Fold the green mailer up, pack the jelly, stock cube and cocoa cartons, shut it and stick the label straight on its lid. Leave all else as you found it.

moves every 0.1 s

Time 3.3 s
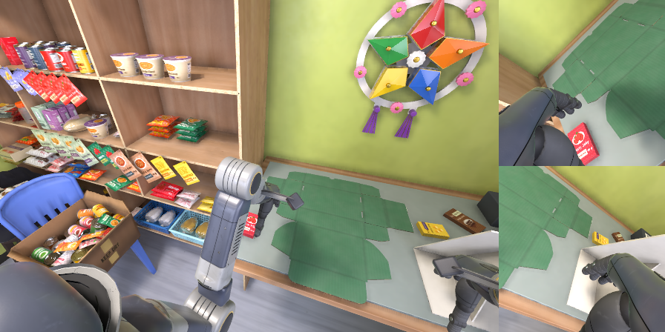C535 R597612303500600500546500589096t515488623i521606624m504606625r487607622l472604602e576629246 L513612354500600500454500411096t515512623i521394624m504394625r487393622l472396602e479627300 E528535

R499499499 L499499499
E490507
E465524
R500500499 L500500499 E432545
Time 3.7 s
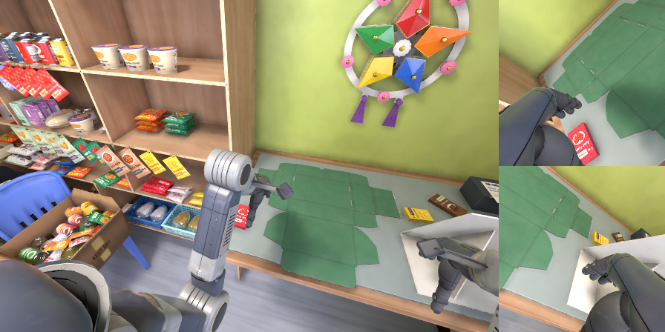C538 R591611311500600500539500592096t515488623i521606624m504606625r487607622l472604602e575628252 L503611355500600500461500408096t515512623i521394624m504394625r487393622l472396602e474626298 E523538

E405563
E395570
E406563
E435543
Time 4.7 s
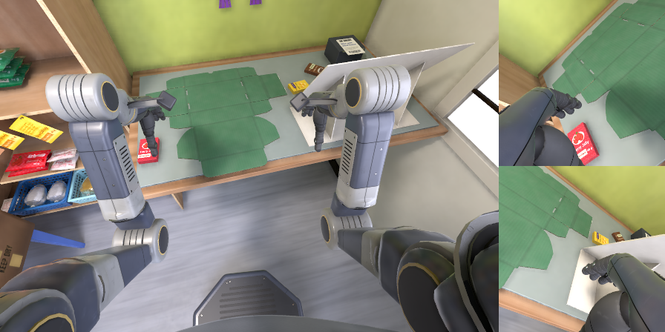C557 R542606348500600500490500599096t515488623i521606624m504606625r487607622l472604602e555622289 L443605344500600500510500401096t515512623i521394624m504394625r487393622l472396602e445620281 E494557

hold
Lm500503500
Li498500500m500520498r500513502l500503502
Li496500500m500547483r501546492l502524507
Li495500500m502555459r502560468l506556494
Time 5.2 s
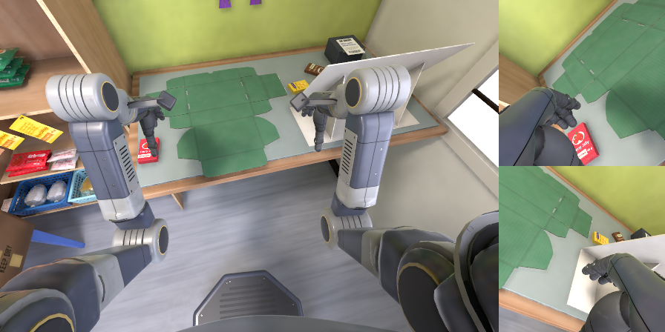C557 R542606348500600500490500599096t515488623i521606624m504606625r487607622l472604602e555622289 L443605344500600500510500401084t515512623i518395624m504432615r488428619l473413609e445620281 E494557

Lm502537455r502547450l507560465
Li498500500m502513469r502519457l504535454
Ll501507468
Ll500499487
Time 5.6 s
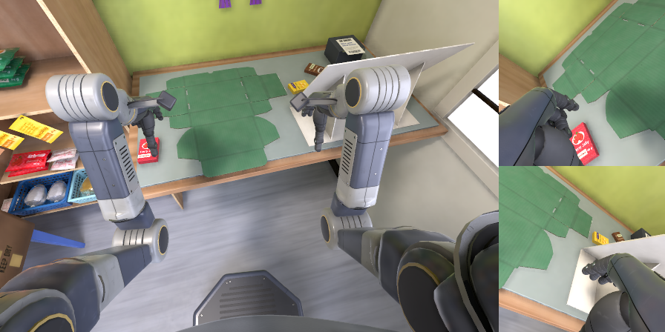C557 R542606348500600500490500599096t515488623i521606624m504606625r487607622l472604602e555622289 L443605344500600500510500401072t515512623i515395624m506456575r490460569l478461563e445620281 E494557

Lr500499497
Rm500497500 Lr500500498l501500498
Ri498500500m500480498r500487501l500497502
Ri496500500m501453483r500460494l502476507 Ll500499499
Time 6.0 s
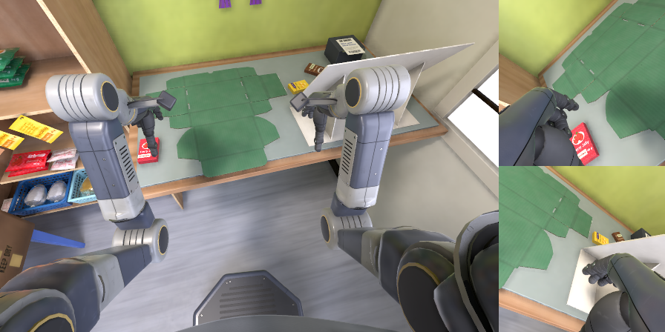C557 R542606348500600500490500599095t515488623i520606624m504591624r487597623l472602604e555622289 L443605344500600500510500401072t515512623i515394624m506456575r490460566l479461560e445620281 E494557

Ri495500500m502445459r502440468l506444494
Rm502463455r503451451l507440464
Ri498500500m501487469r502478455l504465454
Rr501496477l501493469
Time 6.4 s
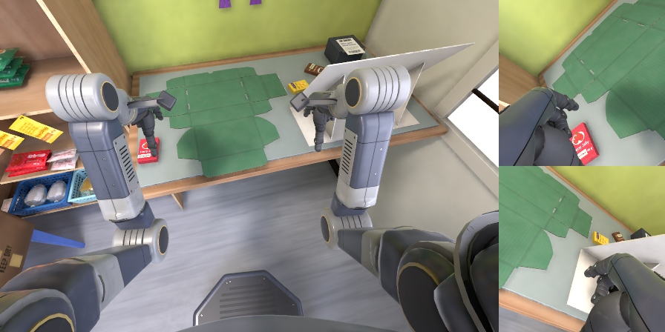C557 R542606348500600500490500599071t515488623i516605624m506544576r490540571l478537568e555622289 L443605344500600500510500401072t515512623i515394624m506456575r490460566l478461560e445620281 E494557

Rl500503489
Rr500500498l501500497
R500498499r500500498l501500498 L500498499
R500494499l500500498e500495500 L500494499e500495500
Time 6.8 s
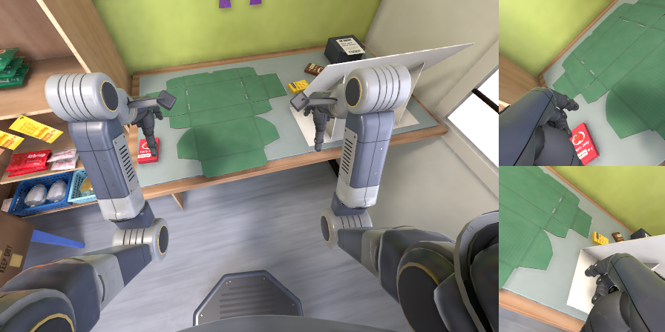C557 R542605348500600500490500599072t515488623i515606624m506544575r490540566l479539561e555622289 L443605344500600500510500401072t515512623i515394624m506456575r490460566l478461560e445620281 E494557

R500490499l500500498e500490499 L500490499e500490499
R500486499e500486499 L500486499e500486499
R500482498e500482500 L500482498e500482500
R500477499e500479502 L500477499e500479502
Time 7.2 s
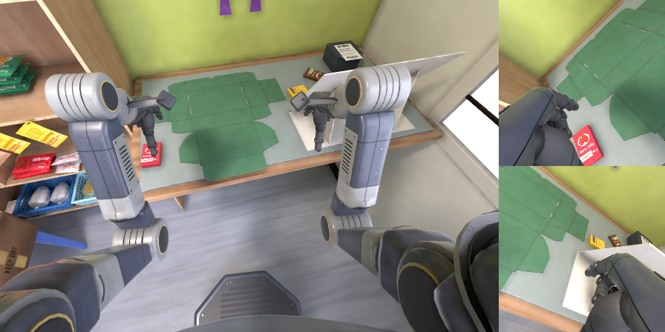C557 R542605348500600500490500599072t515488623i515606624m506544575r490540566l479539560e555623289 L443605344500600500510500401072t515512623i515394624m506456575r490460566l478461560e445621281 E494557

R500474499e500476505 L500474499e500476504
R500474499e500476505 L500474499e500477504
R500477499e500478502 L500477499e500478502
R500480499e500480500 L500479499e500480500
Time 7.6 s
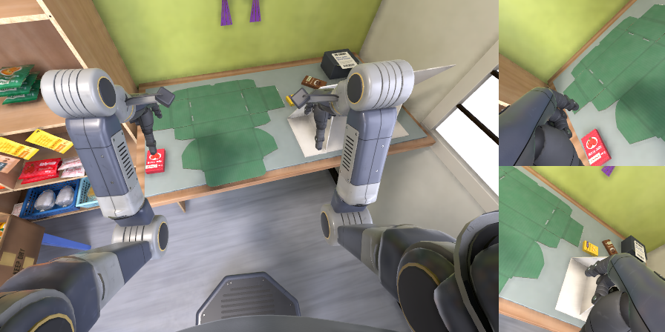C557 R542604348500600500490500599072t515488623i515606624m506544575r490540566l479539560e555622291 L443604344500600500510500401072t515512623i515394624m506456575r490460566l478461560e445620282 E494557

R500480499e500480500 L500480499e500480500
R500480499e500480499 L500481499e500481499
R500479499e500480500 L500480499e500480499
R500478499e500479500 L500478499e499479501
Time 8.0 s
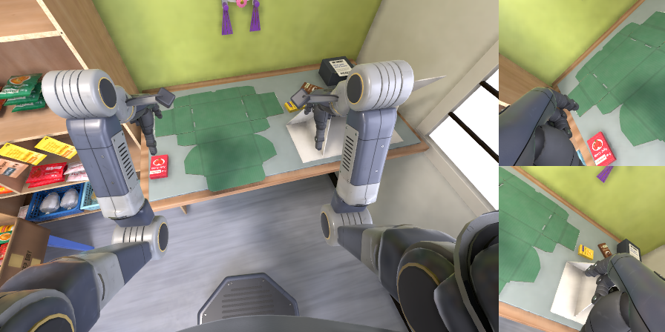C557 R542604348500600500490500599072t515488623i515606624m506544575r490540566l479539560e555622291 L443604344500600500510500401072t515512623i515394624m506456575r490460566l478461560e445621282 E494557

R500479499e500480499 L500479499e500479500
R500479498e500480499 L500479498e500479500
R500478498e500479501 L500478498e500479501
R500479499e500480500 L500479499e500479501
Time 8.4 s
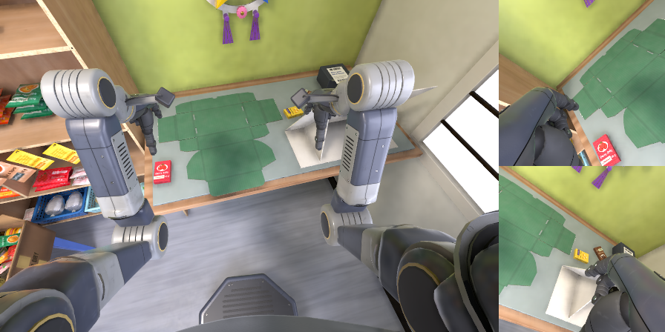C557 R542604348500600500490500599072t515488623i515606624m506544575r490540566l479539560e555622291 L443604344500600500510500401072t515512623i515394624m506456575r490460566l478461560e445621282 E494557

R500479499e500480500 L500479499e500480500
R500480499e500480499 L500480499e500480499
R500480499e500480499 L500480499e500480499
R500480499e500480499 L500480499e500480500
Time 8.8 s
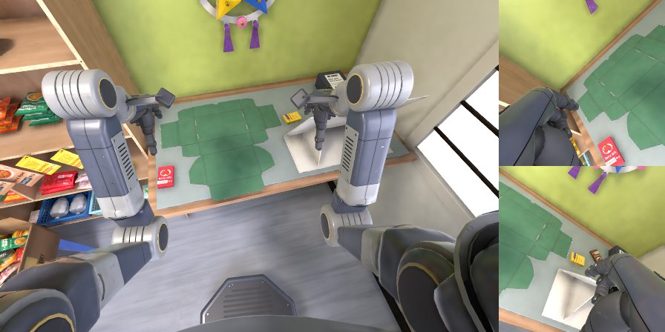C557 R542604348500600500490500599072t515488623i515606624m506544575r490540566l479539560e555622290 L443604344500600500510500401072t515512623i515394624m506456575r490460566l478461560e445621282 E494557

R500478499e500479501 L500478498e500479501
R500479499e500479500 L500478498e500479501
R500479498e500480500 L500479499e500479500
R500479498e500479500 L500479499e500479500
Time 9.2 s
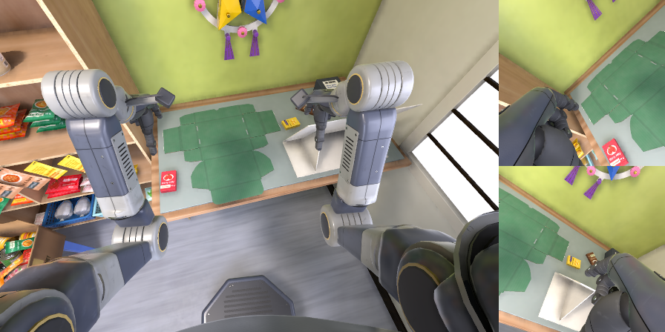C557 R542604348500600500490500599072t515488623i515606624m506544575r490540566l479539560e555622290 L443604344500600500510500401072t515512623i515394624m506456575r490460566l478461560e445621282 E494557

R500478499e500479501 L500478499e500479501
R500479499e500480500 L500479499e500480500
R500481499e500481498 L500482499e500481498
R500485499e500483495 L500485498e500483495
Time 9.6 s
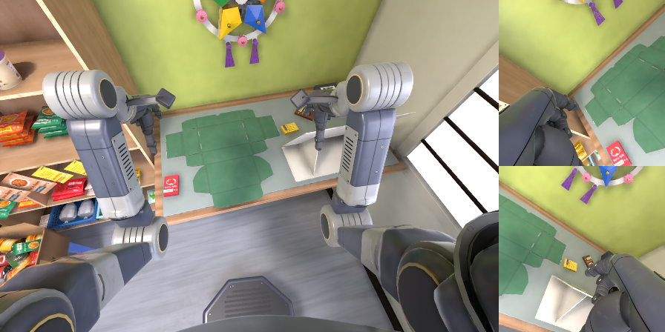C557 R542604348500600500490500599072t515488623i515606624m506544575r490540566l479539560e555622290 L443605344500600500510500401072t515512623i515394624m506456575r490460566l478461560e445621282 E494557

R500489498e500487495 L500488498e500487496
R500493498e500493498 L500493498e500493499
hold
hold
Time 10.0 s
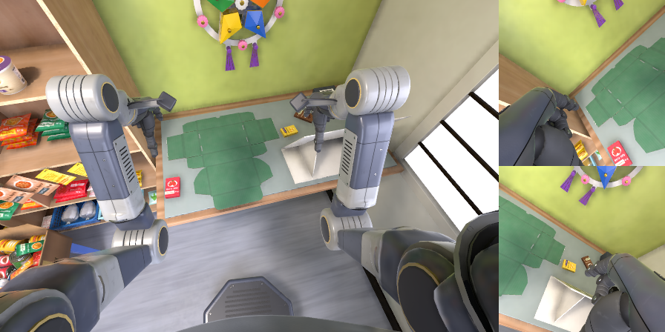C557 R542606348500600500490500599072t515488623i515606624m506544575r490540566l479539560e555622289 L443606344500600500510500401072t515512623i515394624m506456575r490460566l478461560e445621280 E494557

R500504499500506501500 L503506500500503500500
R499510497499513501500t500504501i500496501 L507516499500506500500t500497501i500503501
R498523494498520502500t500508502i500492502m500500499l500500499 L510527497500508500500t500492502i500508502m500500499r500500499l501500499
R497535492497526502500t500502501i500498501 L513536497501509500500t500498501i500502501r500499500l501500500
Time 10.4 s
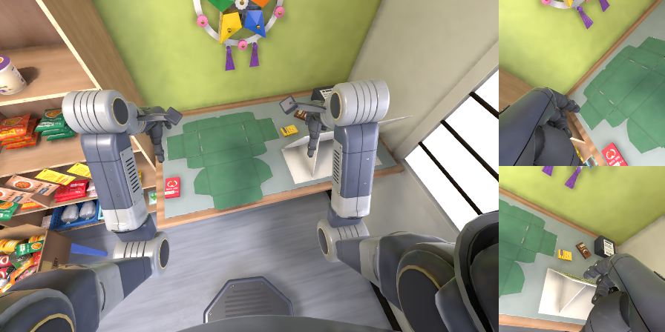C557 R541614346497600497513503599064t515493624i515600625m506544574r490540566l479539559e553625283 L446615344500600500501500400064t515507624i515400625m506456574r490460566l479461559e445624274 E494557

R497544491497528502500t500503501i500497501 L515542497501509500500t500498500i500501500
R497549491497527502500t500511502i500488502m500500499r500501499l500500499 L516545497500508500500t500499500i500501500
R497551492497526502500t500503500i500496500m500500501r500501500l500500501 L516546497500508500500t500493502i500508502r500500499l500500499
R497551492498524502500t500505499i500495499 L516546498501508500500t500496500i500504500m500500501r500501500l500501500
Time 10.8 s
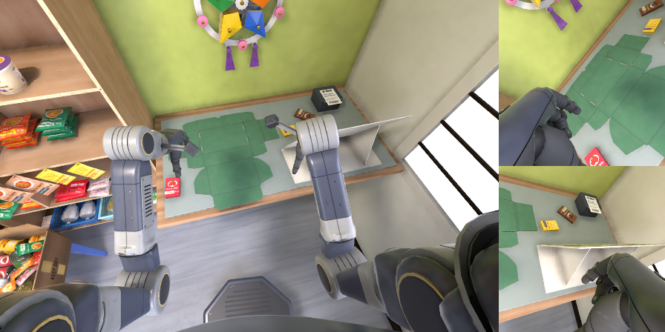C557 R539635344492600495551508585055t515499625i515593626m506544574r490541565l478539559e552630268 L454635344500600500488500401059t515504625i515404626m506456574r490460566l479461559e447630259 E494557

R497551492498522502500t500505497i500501499r500500501 L515546498501507500500t500493501i500507501m500501500
R497551492498522503500t500508495i500495497 L515546498501507500500t500485501i500514501m500500497r500500497l500500498
R497551492498522503500t500506495i500496497 L515547498501507499500t500499499i500500499m499500500r500499500l500499500
R497551492497523502500t500504494i500494493 L515547497500507500500t500497500i500504500m500500499r500499499l500499499
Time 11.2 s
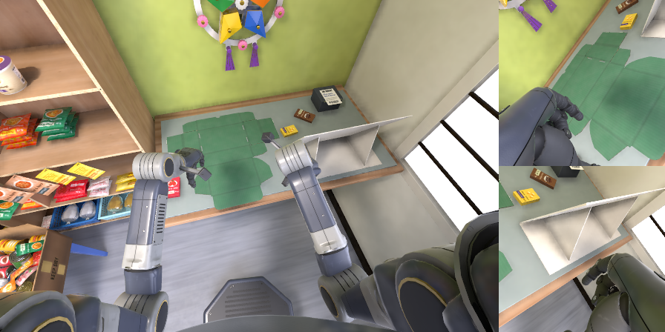C557 R538658340487599494576514563043t515508620i515588623m506544575r490540566l478539560e552632258 L460656343500600500477500403047t515495625i515411626m506456573r490460565l479461559e448632247 E494557

R497550492497524502500t500503493i500496492 L515546497500507500500t500506499i500495499m500500502r500500502l500500501
R497550492498524502500t500505491i500496492 L514546498501507500500t500499500i500502500r500500501
R498548492498525503500t500505491i500496492 L513544499501508500500t500488500i500512500m500500499r500500499l500500499
R498544493497526503500t500505493i500496492 L512540498500508500500t500502500i500499500m500500501r500500501l501500500
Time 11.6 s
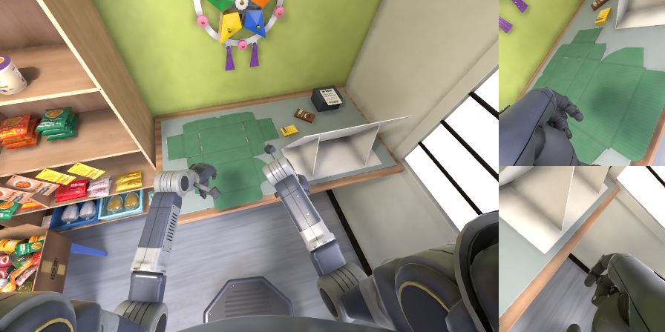C557 R536681337482598496594519530034t516514609i516581612m506544575r490540566l478539560e552632258 L466676343500600500466500406039t515491626i515418626m506456573r490460565l478461559e448632242 E494557

R499532495498522502500t500505499i500496500m500500499r500500499l501500499 L509530498501507500500t500490499i500510499m500500499r500500499l501500499
R499520497499515501500t501511498i501490499m501500497r500500497l501500497 L506520498501505500500t500506499i500492499m500500501r500500501l500500501
R499509498499508501500t500500499i500499497m501500500r500499500l501500500 L503510498500503500500
Ri500502496m500500501r500500501l500500501
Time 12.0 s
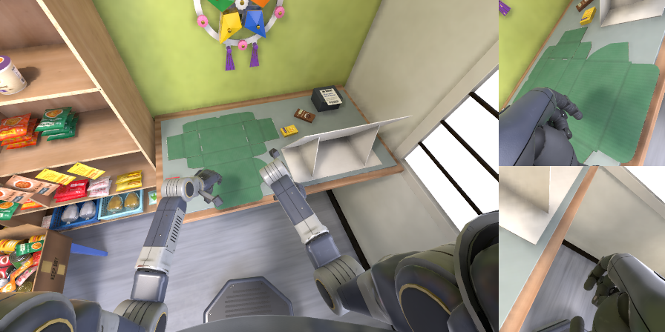C557 R536689336480598498597521511023t516521607i516573609m507544573r490540565l479539558e551631262 L469684342500600500460500409045t515494625i515412626m506457574r490460566l478461559e448632242 E494557

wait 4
R500499499
L500499499
hold
hold
hold
